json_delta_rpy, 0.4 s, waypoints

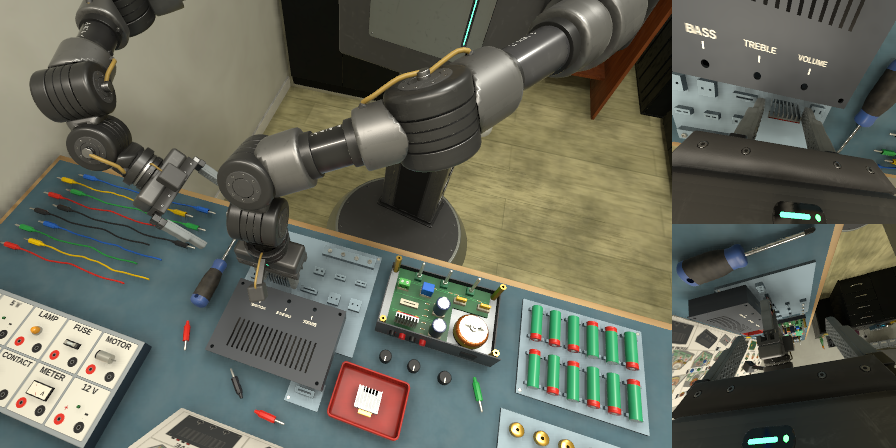R 563 -186 141, -16 75 -64, -98 -20 0, 110. L 577 -53 42, 0 0 -100, 21 -98 0, 52. Base. Camera 777 200 719, -45 -28 -85, -50 86 -2

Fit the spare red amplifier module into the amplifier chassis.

{"right": {"position": {"x": 0.0, "y": 0.2, "z": 0.0}}, "left": {"position": {"x": 0.2, "y": -0.3, "z": 0.2}, "rotation": {"roll": 0.0, "pitch": -0.1, "yaw": 0.0}, "grip": 0.11}}
